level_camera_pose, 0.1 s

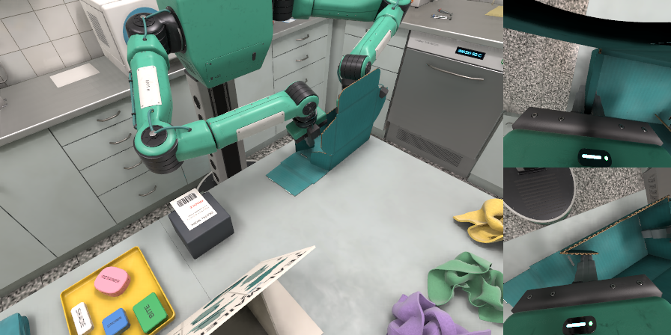R 132 581 717, 20 93 30, 86 -32 41, 0. L 285 603 814, 6 100 -6, -75 1 -66, 9. Camera 625, -7 68 73, 100 10 0
R533645429520593530586468541000 L571651454506600494425501434009

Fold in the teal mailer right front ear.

R533645428521593530586468540000 L571654454506600494425501434004
